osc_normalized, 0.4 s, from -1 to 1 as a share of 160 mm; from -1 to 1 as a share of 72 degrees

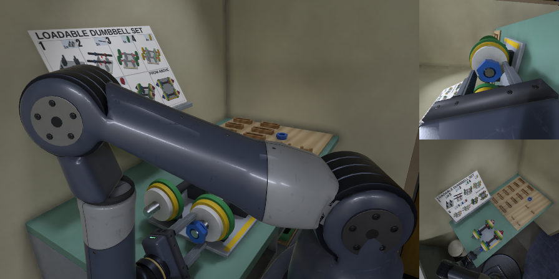R 364 -42 86, 1 -100 -1, -34 1 -94, 61. Base. Camera 29 369 517, 53 -76 -37, -83 -56 -3

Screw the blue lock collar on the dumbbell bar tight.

[0.000, 0.000, 0.000, -0.001, -0.005, 0.000, 0.58, 0.000, 0.000, 0.000]
